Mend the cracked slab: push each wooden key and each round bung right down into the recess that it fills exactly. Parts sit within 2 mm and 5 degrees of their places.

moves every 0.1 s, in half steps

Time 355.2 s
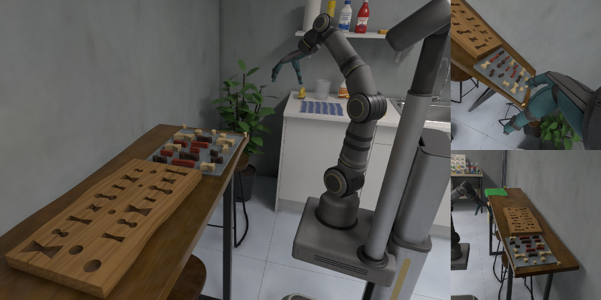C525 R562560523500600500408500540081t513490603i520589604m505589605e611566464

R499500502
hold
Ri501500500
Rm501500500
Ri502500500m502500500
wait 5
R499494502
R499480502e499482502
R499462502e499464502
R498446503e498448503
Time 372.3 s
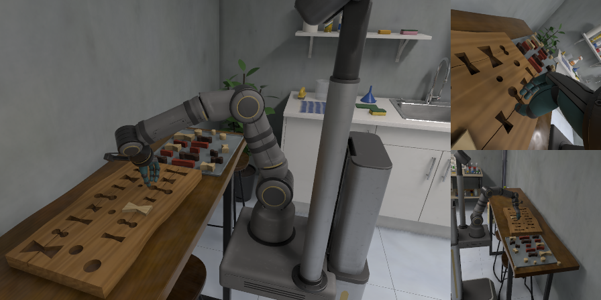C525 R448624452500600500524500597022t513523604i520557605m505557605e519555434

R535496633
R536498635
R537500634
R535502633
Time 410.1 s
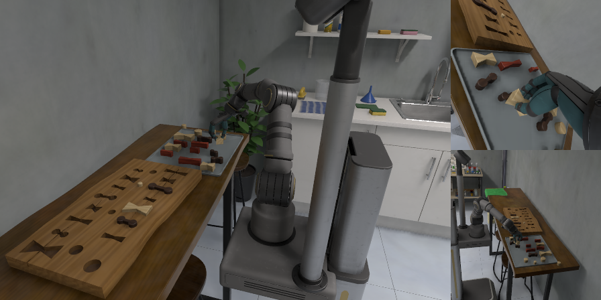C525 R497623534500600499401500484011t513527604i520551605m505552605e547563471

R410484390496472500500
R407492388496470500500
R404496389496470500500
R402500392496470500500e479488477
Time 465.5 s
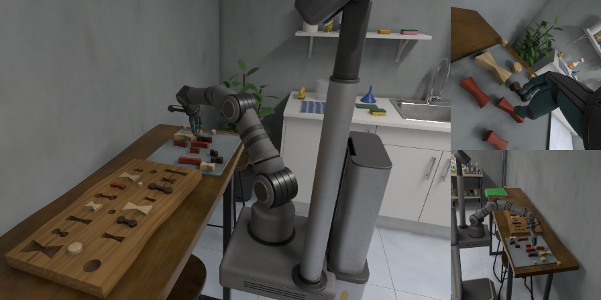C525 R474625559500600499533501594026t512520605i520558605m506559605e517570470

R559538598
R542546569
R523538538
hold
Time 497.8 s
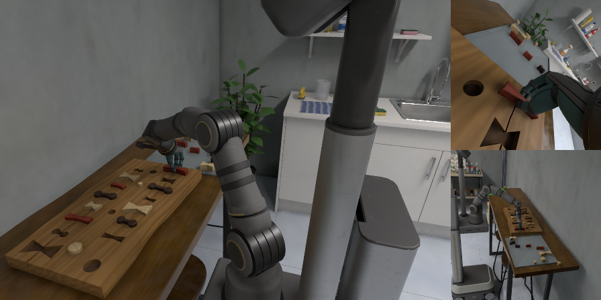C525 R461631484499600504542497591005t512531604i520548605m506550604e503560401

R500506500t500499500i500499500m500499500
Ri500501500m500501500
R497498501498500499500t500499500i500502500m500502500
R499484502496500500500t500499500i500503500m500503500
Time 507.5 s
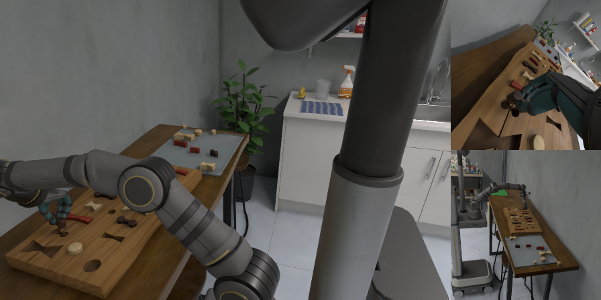C525 R397623403490599504541500591007t513530604i520549605m506550605e472573365

hold
hold
hold
R502518501504502498500
R500536500506504494500
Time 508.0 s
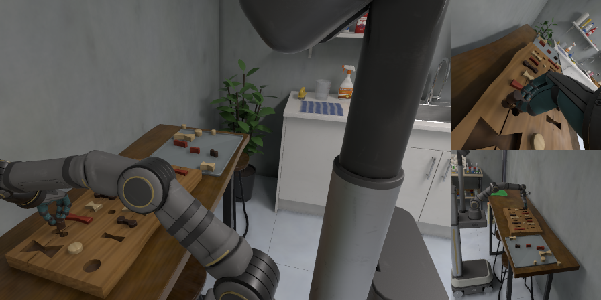C525 R397624402491599505542499591007t513530604i520549605m506550605e472573365

R500540500506504494500
R500530500
R503516499
R503508499499500494500
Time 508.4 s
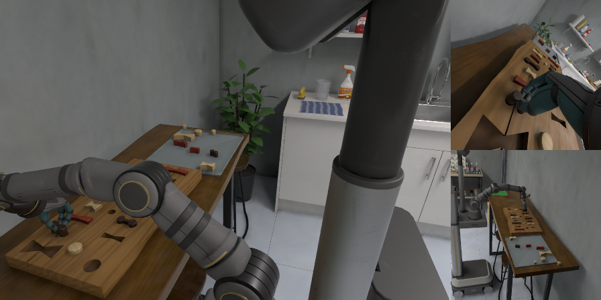C525 R397629402493599508543496590007t513530604i520549605m506550605e470575364

R499508502494500487500
R495508504491500480500
R495506504492500483500
hold
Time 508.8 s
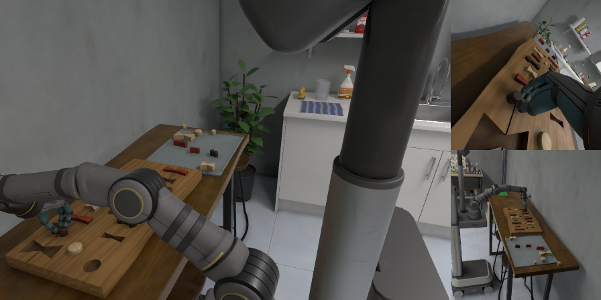C525 R397631402501600504543496590007t513530604i520549605m506550605e466579365

hold
R502500501
hold
hold
R500504500t501510497i499495498m499495498
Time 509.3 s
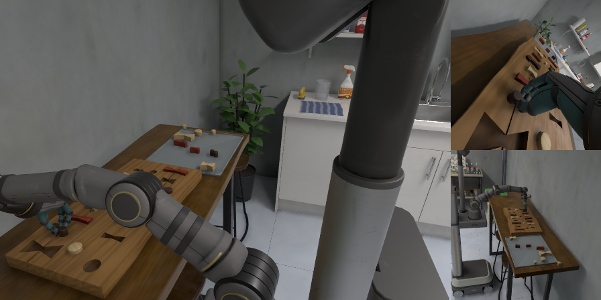C525 R397631402503600503543496590007t513530604i520549605m506550605e466581365

R499508502t500504499i500498499m500498499
Rt500499500i500501500m500501500
R499500502t500499500i500502500m500502500
R501484503496500502500t500498500i500502500m500502500
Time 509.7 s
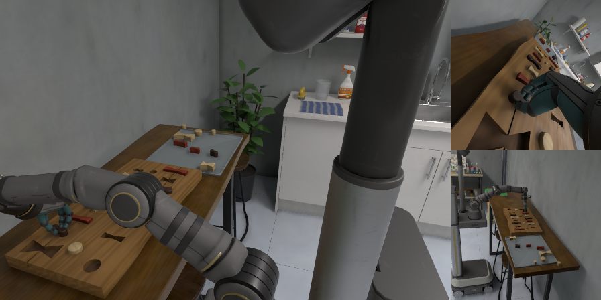C525 R397632402503600503543496590011t513528604i520551605m506552605e465581365

R503472507494500506500t500498500i500503500m500502500
R510474518494500506500t500494500i500506500m500506500
R513486529t500494500i500507500
R512504526
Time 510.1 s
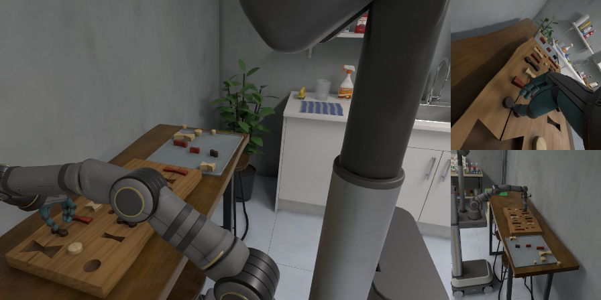C525 R398628405501600501543499590022t513523604i520557605m506557605e467579366

R506514518t500497500
R502514508
R502510504
hold
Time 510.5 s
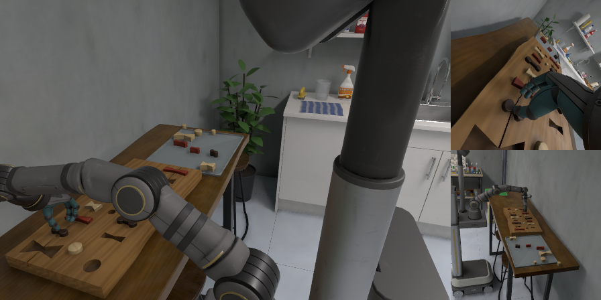C525 R398630406500600500543500590026t513520604i520558605m506558605e468579367

hold
hold
R502482513500496500500t500497500i500503500m500503500
R505462529500490500500t500491500i500508500m500508500
R512456568500478500500t500490500
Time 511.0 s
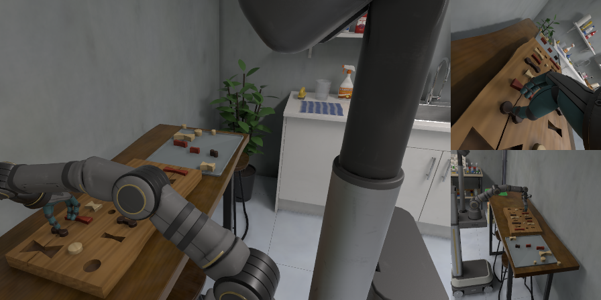C525 R399628408500600500541500591031t513517604i520561605m506561605e468578367

R519464601500464500500t500494500
R526480629500454500500
R529492643500450500500t500501500e550482557
R530496648500448500500
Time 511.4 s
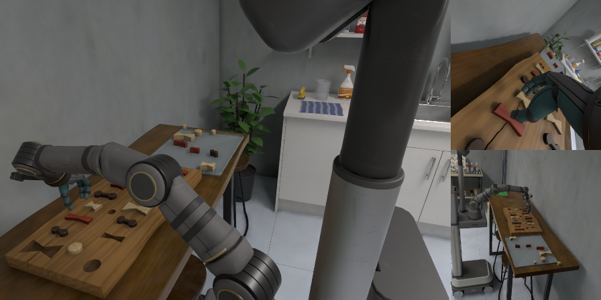C525 R402624425500600500520500598042t513511604i520566605m506566605e474575373

R528498652502448501500
R528502652502448501500
R525504645502448501500
R522508627502454501500
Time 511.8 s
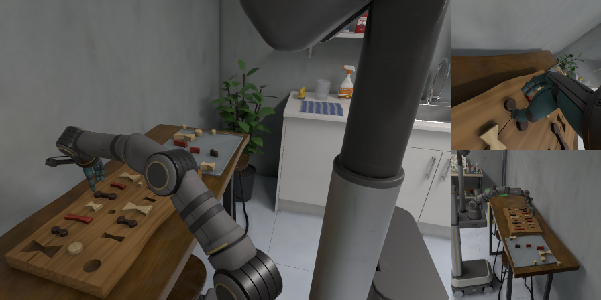C525 R406624449501600500492500600042t513512604i520566605m506566605e480577384

R519512601502464501500
R511512566502478501500
R507508535
hold
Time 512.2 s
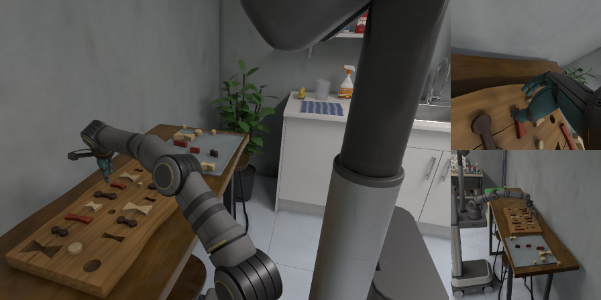C525 R409626461501600500476500597042t513512604i520566605m506566605e481582390

hold
hold
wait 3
R499498497
hold
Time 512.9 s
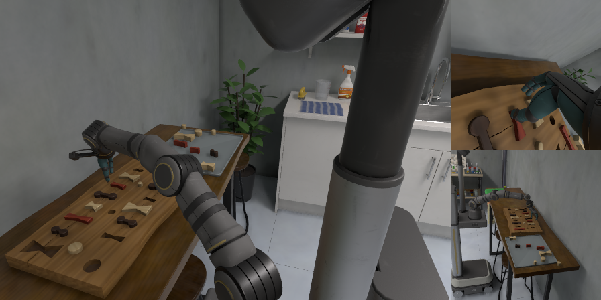C525 R409626462500600500476500597042t513512604i520566605m506566605e481582390

R499498497500498500500
R498500499
hold
hold
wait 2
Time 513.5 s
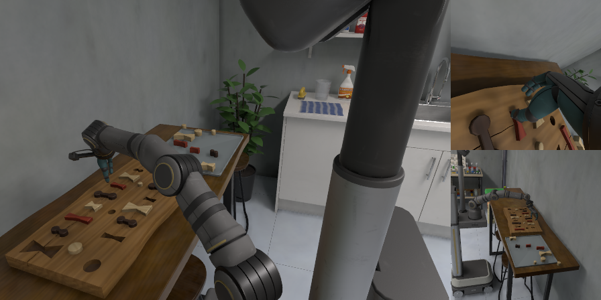C525 R408626462500600500475500597042t513512604i520566605m506566605e481582390

B500496500
B500490500
B500483500
B500476500
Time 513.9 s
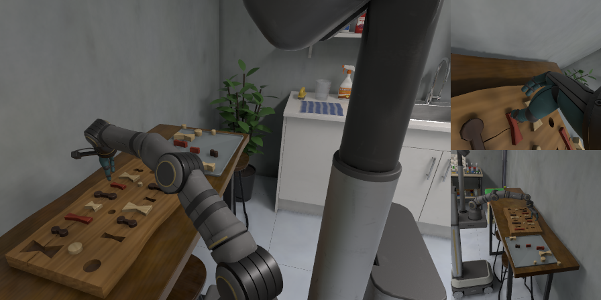C525 R409626465500600501475500597042t513512604i520566605m506566605e482582394

B500468500
B500461500
B500456501
B500450501
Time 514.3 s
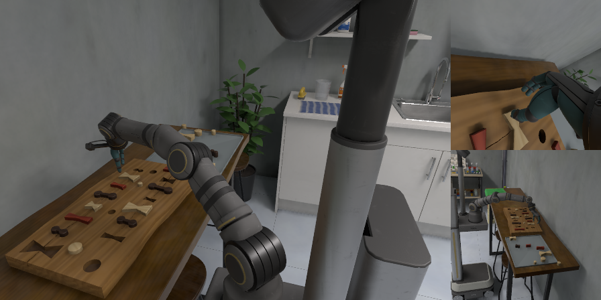C525 R414626480500600501475500597042t513512604i520566605m506566605e486582409

B500445500
B500440500
B501436501
B501433501
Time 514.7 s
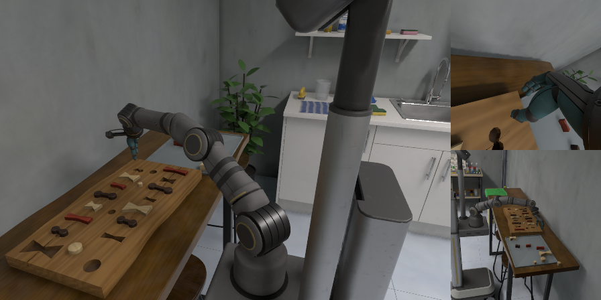C525 R420626505500600501475500597042t513512604i520566605m506566605e493582433

B500431500
B500429500
B500427501
B500426501
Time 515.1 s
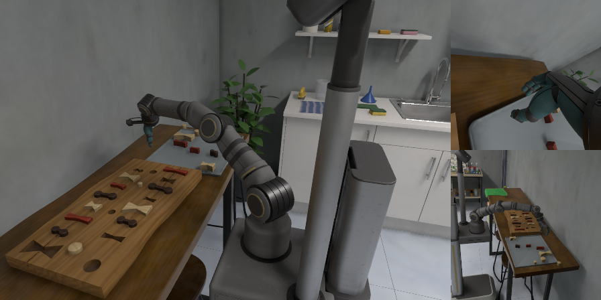C525 R428626534500600501475500597042t513512604i520566605m506566605e501582463

B500427500
B500429500
B501430501
B501433501
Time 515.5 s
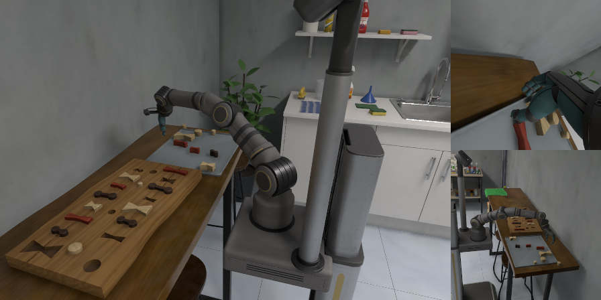C525 R436626564500600500475500597042t513512604i520566605m506566605e509582492

B500436500
B500440500
B500445501
B500450501
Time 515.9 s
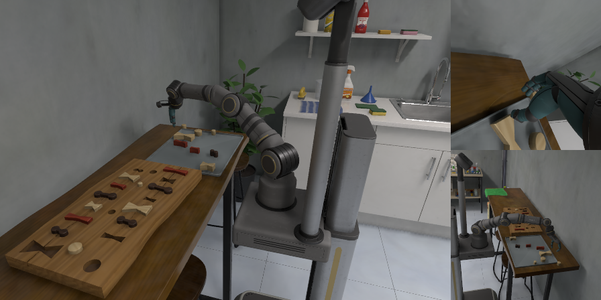C525 R442626586500600500475500597042t513512604i520566605m506566605e516582517

R499498497 B500455500
B500461500
B500468500
B500475500
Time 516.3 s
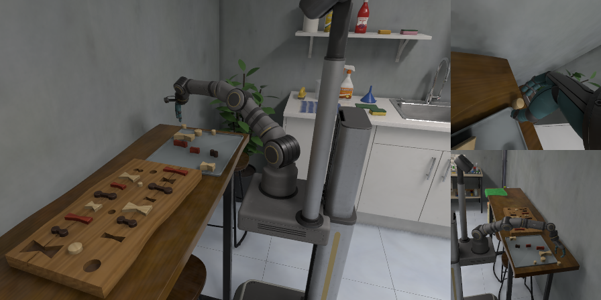C525 R447626606500600500474500597042t513512604i520566605m506566605e520582534

B500483500
B500490500
hold
hold
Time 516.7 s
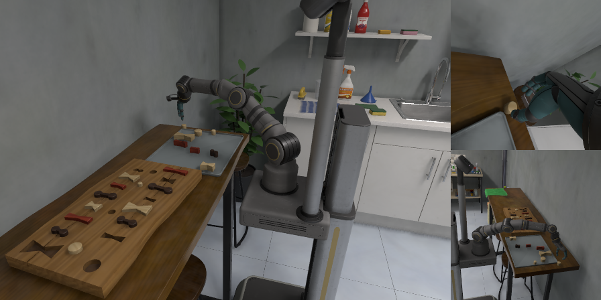C525 R449626610500600500474500597042t513512604i520566605m506566605e522582539

hold
hold
hold
R507530507
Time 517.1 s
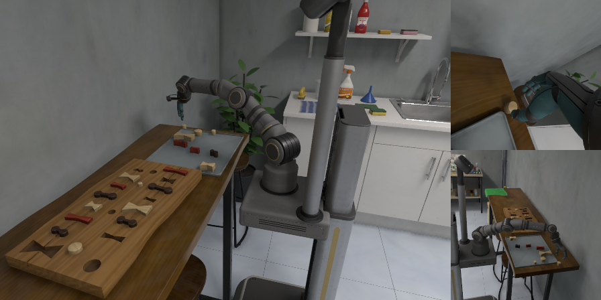C525 R448626610500600500474500597042t513512604i520566605m506566605e521582539

R515554514
R515554514
R509534508
hold
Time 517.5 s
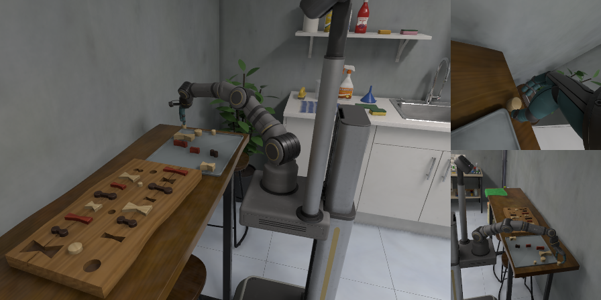C525 R450633612500600500474500597042t513512604i520566605m506566605e523582540

hold
hold
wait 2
R500516500t500503500i500498500m500498500
R500532500t500509500i500492500m500492500
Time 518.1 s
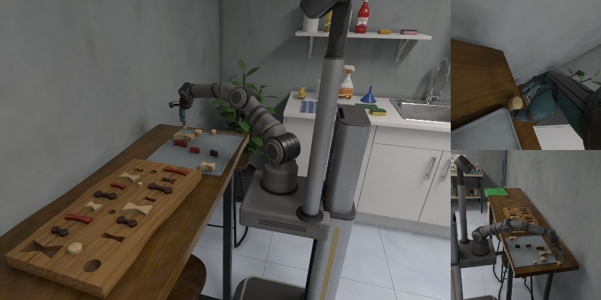C525 R450635612500600501474500597040t513513605i520566605m506565605e523582540

R500534500t500512500i500488500m500489500
R500524500t500502500i500499500m500499500
R500512500t500507498i500497499m500497499
Rt500502500i500497500m500497500
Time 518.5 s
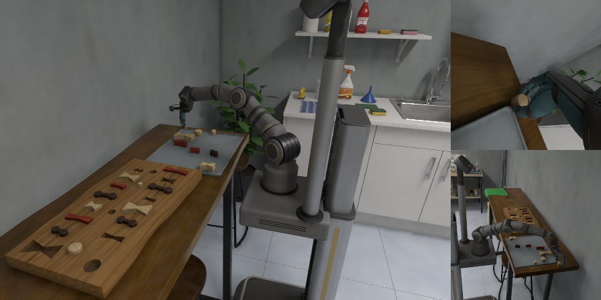C525 R450638612500600501474500597025t513521604i520559605m506559605e523583540

Rt500503500i500497500m500498500
Rt500508498i500496499m499497499
Rt501514496i499494498m499495498
hold
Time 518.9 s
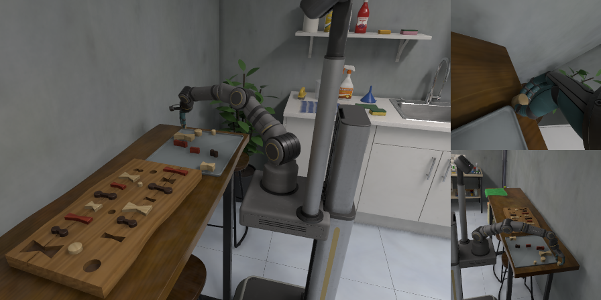C525 R450639612500600500474500597020t513524604i520557605m505557604e523583540

R500500500t501513496i499493498m500493498
R500484500
R499462497
R497428482499500502500
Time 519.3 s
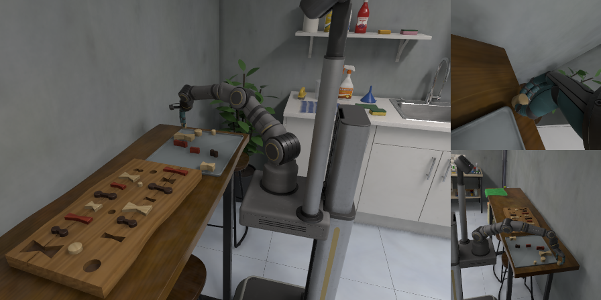C525 R450636612500600500474500597019t513524604i520556604m505556604e523582540

R496406460
R497414425498500503500
R497438392498500503500
R496466370500500504500
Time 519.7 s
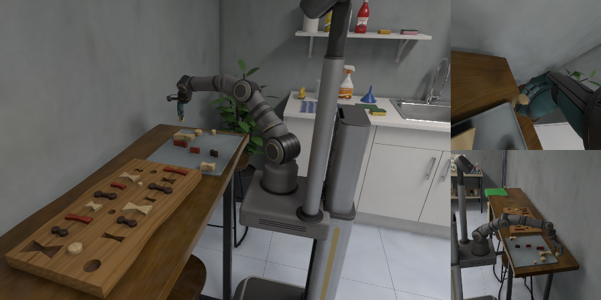C525 R450624602499600500474500597019t513525604i520556604m505556604e526574534

R495484360500500504500e538428434
R497494357497500505500
R495498356497500505500
R494500355497500505500
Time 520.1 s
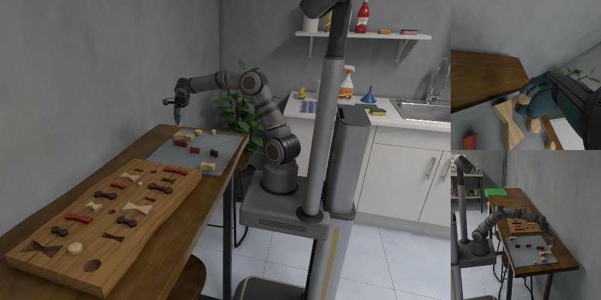C525 R449622577495600499474499597019t513525604i520556604m505556604e532563524

R490500353
R490502353498500503500
R490502353497500505500
R490502353497500505500
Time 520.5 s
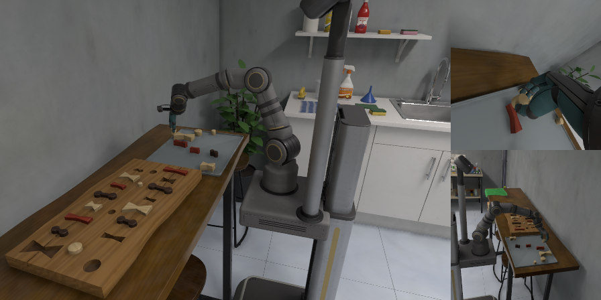C525 R447622553492600499474499597019t513525604i520556604m505556604e535557514

R490500353497500505500
R489500354
R489500354498500503500
R489498354497500505500
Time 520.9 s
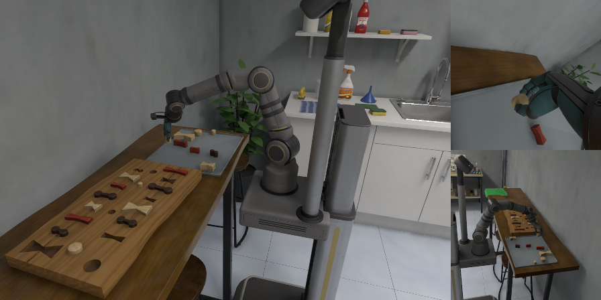C525 R445622530490599498474500597019t513525604i520556604m505556604e536555507

R489498354497500505500
R490496353497500505500e484504481
R489498354499500506500
R488500353
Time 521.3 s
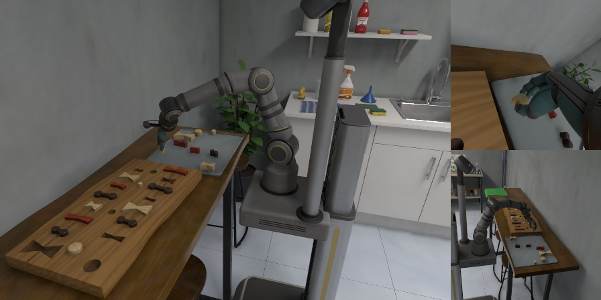C525 R444622506486599497475500597019t513525604i520556604m505556604e534555503

R486504355499500506500
R491512374
R495516398498500503500
R499514438
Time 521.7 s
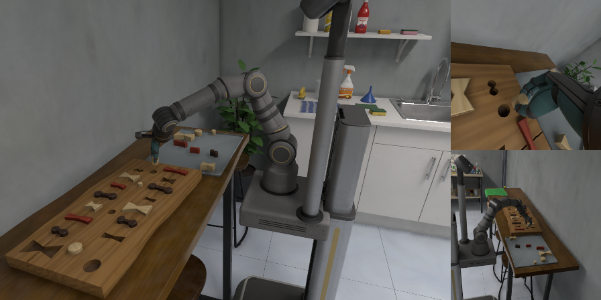C525 R442624486484599496475500597019t513524604i520556604m505556604e528558499

hold
hold
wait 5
R500498504
hold
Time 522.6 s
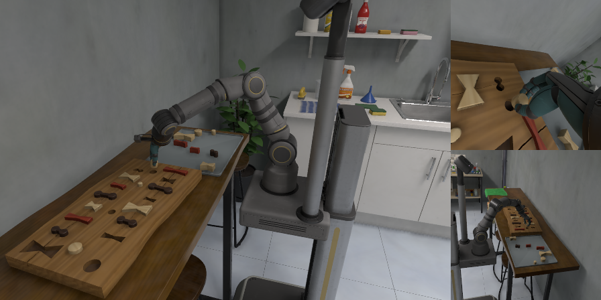C525 R442624484484599496475500597019t513524604i520556604m505556604e527559498

hold
R501500503
hold
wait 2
R495506497501500498500
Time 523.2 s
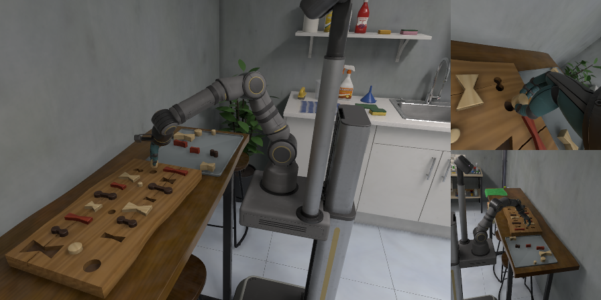C525 R442624484484599496475500597019t513524604i520556604m505556604e527559498

R490514494503500495500
R490522494
R493524496
R497522501
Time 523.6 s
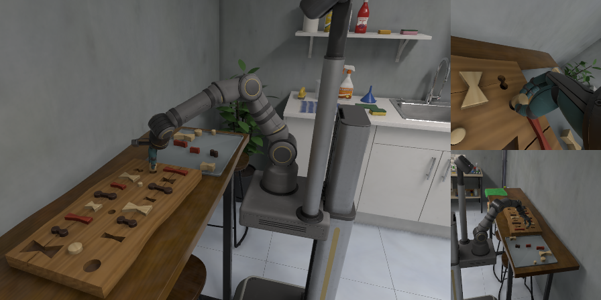C525 R441628483486599497475499597019t513524604i520556604m505556604e523561498

R501518503
R503512502499500497500
R502506501501500494500
R497506501505500480500
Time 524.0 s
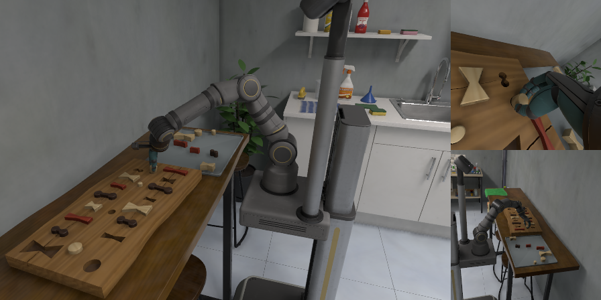C525 R441630483488599498475499597019t513525604i520556604m505556604e523561498

R491506499507500469500
R491506499506500471500
R496504500504500482500
hold
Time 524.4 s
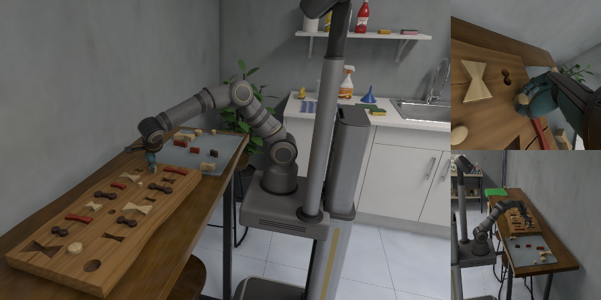C525 R440631483502600501475499597019t513525604i520556604m505556604e516566496

hold
hold
hold
R501504503t500506498i499496499m500497499
R501508503t500499500i500499500m500499500
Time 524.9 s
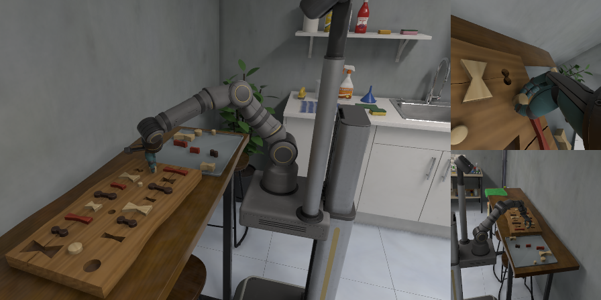C525 R440631483502600502475499597019t513524604i520556605m505556604e516566496

Ri500501500m500501500
R501500503t500499500i500502500m500502500
R500480504498500503500t500499500i500503500m500503500
R498460511497500505500t500498500i500503500m500503500
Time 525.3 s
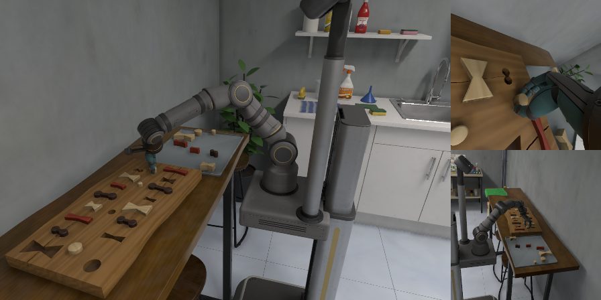C525 R440631483502600501475499597024t513522604i520559605m505558605e516566496

R493464531t500494500i500505500m500505500
R487482548t500493500e508494521
R486508545t500494501e499502521
R491524530i500501501e495504516
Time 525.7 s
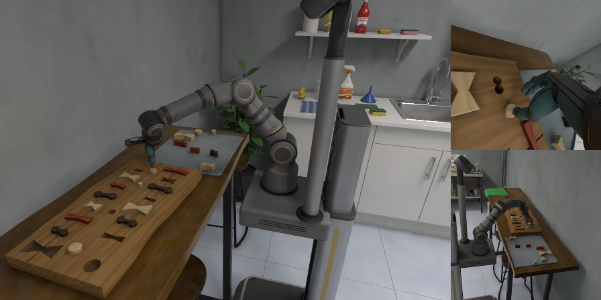C525 R439627488500600500474500597034t513516604i520563605m505563605e518565499

R497524512m500501501
hold
hold
hold
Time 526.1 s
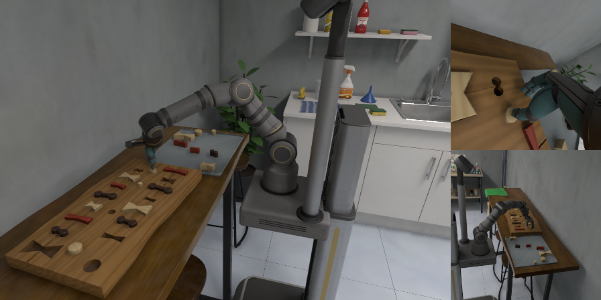C525 R438630490500600500475500597037t513515605i520564606m505564606e517565500

R506484513
R514466527500498500500i500501500
R532458562502496501500
R550464594500492500500
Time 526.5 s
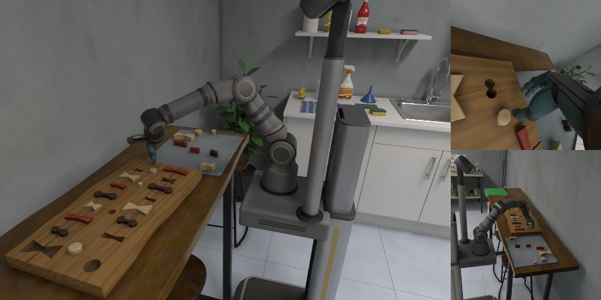C525 R440626493500600500474500596037t513515605i520564606m505564606e521562501

R560478620500492500500
R565488630500490500500
R568494634500490500500
R570496638500490500500
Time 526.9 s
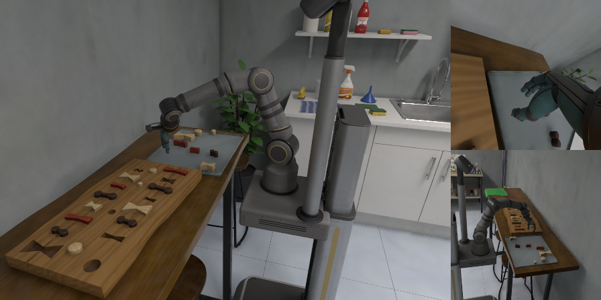C525 R450623513500600500468500595037t513515605i520564606m505564606e536555503

R572498639501492498500
R573500637501492498500
R572498634500492500500
R570494633500490500500
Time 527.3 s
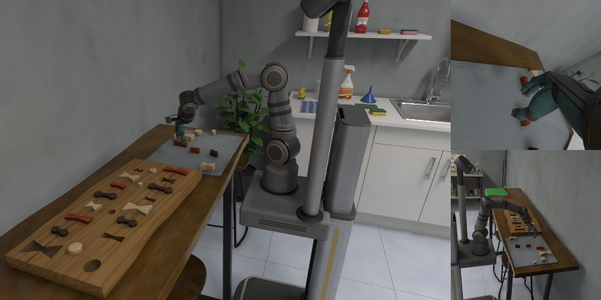C525 R461623534500600500464500593037t513515605i520564606m505564606e547551500

R568494634500490500500
R568496634502490501500
R568500637502490501500
R570502638500490500500
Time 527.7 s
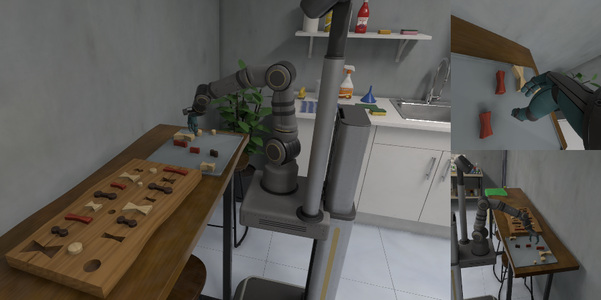C525 R472623555500600500458500591037t513515605i520564606m505564606e552551499

R570504638500490500500
R570508638501490498500
R568518637503490499500
R564526632503492499500
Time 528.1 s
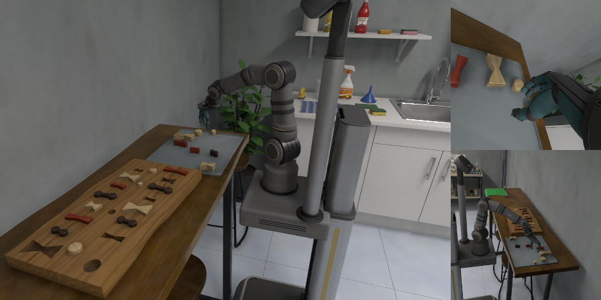C525 R483624577500600499453501588037t513515605i520564606m505564606e551551505

R553540608502494501500
R538548575502496501500
R522540544
hold
